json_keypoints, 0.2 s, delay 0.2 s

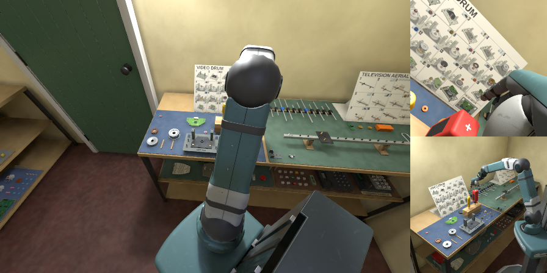R 380 -506 245, -5 -2 -100, 58 -82 -2, 71, tips 15 -12 123, 15 104 124, 6 44 75. Base. Head -43 49. Camera -3 120 735, 49 -45 -75, -68 -73 0
{"arm": {"points": [386.5, -503.6, 365.2, 353.7, -468.4, 246.3, 406.3, -542.7, 244.6], "thumb": [15.2, -12.3, 122.8], "index": [15.3, 103.8, 124.4], "middle": [5.9, 43.8, 74.6]}, "base": [0.0, 0.0, 0.000], "head": [-0.748, 0.847]}

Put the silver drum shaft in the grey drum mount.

{"arm": {"points": [386.1, -470.6, 374.1, 362.4, -446.3, 254.5, 400.7, -498.9, 253.9], "thumb": [15.2, 7.8, 117.4], "index": [15.3, 90.4, 125.3], "middle": [5.9, 43.3, 75.2]}, "base": [0.2, 0.0, 0.000]}
